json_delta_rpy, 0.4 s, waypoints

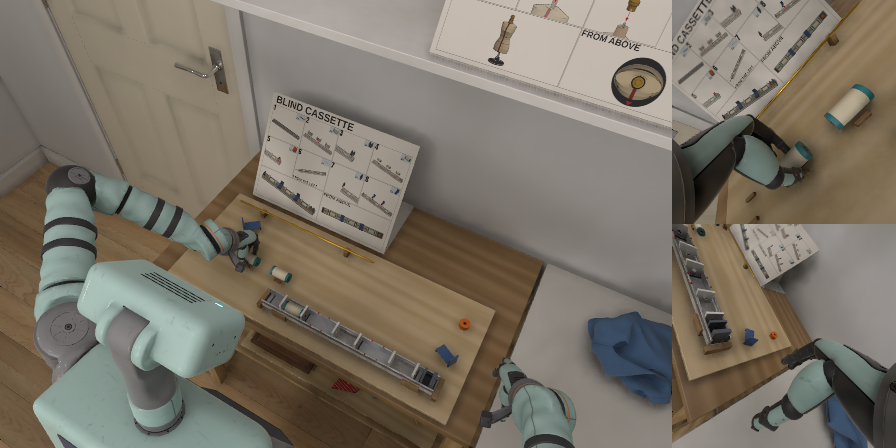R 441 -427 142, 0 -1 -100, 91 42 0, 74, tips 13 -4 104, 17 81 107, 3 83 105. L 519 232 32, 0 0 -100, -100 0 0, 13, tips 13 -21 105, 13 -57 105, 5 -36 62. Base. Camera -39 -340 1128, 54 31 -78, 50 -87 0

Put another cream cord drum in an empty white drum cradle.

{"right": {"position": {"x": 0.5, "y": 0.1, "z": -0.2}, "grip": 0.92, "thumb": {"thumb_x": -0.1, "thumb_y": -0.3, "thumb_z": 0.0}, "index": {"index_x": 0.2, "index_y": 3.5, "index_z": -1.9}, "middle": {"middle_x": 0.0, "middle_y": 0.2, "middle_z": 0.0}}, "left": {"position": {"x": -0.5, "y": -3.7, "z": 28.2}, "rotation": {"roll": -0.2, "pitch": 0.0, "yaw": 0.0}, "grip": 0.00, "thumb": {"thumb_x": 1.1, "thumb_y": -12.6, "thumb_z": -3.9}, "index": {"index_x": 1.6, "index_y": 12.4, "index_z": -4.0}, "middle": {"middle_x": 0.0, "middle_y": -0.1, "middle_z": -4.7}}, "base": {"forward": 0.0, "left": -0.1, "turn_left": 0.0}}
